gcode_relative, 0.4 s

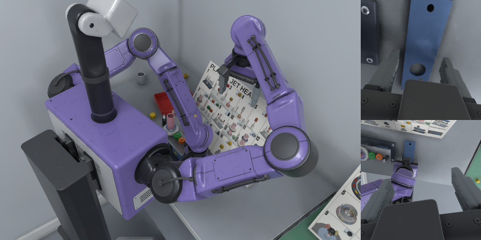R 400 -181 383, 0 0 -100, 19 -98 0, 94. L 299 -120 31, 0 0 -100, -16 -99 0, 67. Base. Camera -257 -594 1014, 51 51 -70, 71 -71 0

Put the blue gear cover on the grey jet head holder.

T2 G91 G1 X0.0 Y0.8 Z-9.0
